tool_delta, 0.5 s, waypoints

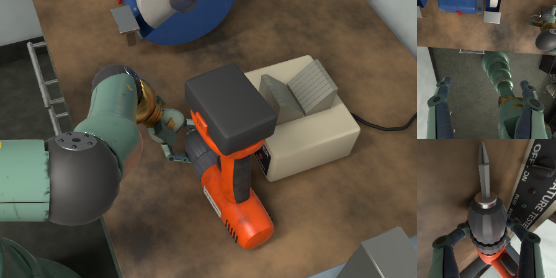R 13 684 447, 68 72 -10, 69 -60 40, 32, tips 0 -20 96, 0 23 96. L -235 383 624, 0 100 0, 38 0 -93, 83, tips 0 50 96, 0 -49 97. Camera 713, 3 82 57, 100 -4 0

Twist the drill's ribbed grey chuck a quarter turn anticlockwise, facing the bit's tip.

R499503501548500479485t500526487i500463480 L500500500500500500500
